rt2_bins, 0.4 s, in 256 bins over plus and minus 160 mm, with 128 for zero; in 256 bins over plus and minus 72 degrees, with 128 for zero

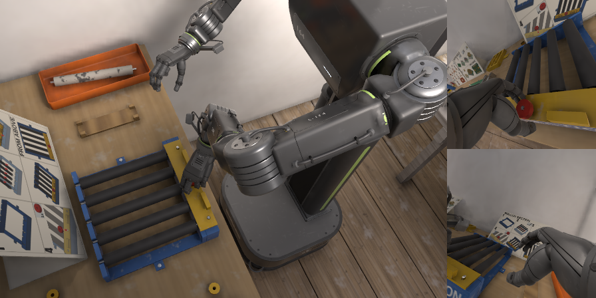R 399 -203 981, 43 51 -75, 86 2 51, 50, tips 12 8 105, 20 70 106, 5 71 105, -9 33 56, -18 33 50. L 418 29 874, -1 -1 -100, -81 -59 1, 44, tips 13 -10 105, 20 -67 105, 5 -67 105, -9 -34 55, -18 -33 50. Base. Camera 601 460 1905, -25 -41 -88, -91 41 7

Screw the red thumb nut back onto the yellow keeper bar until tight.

0 128 129 128 128 128 128 97 128 128 128 128 128 128 128 128 128 128 128 128 128 128 128 127 129 129 128 128 131 115 128 128 128 128 128 128 128 128 128 128 128 128 128 128 128 128 128 128
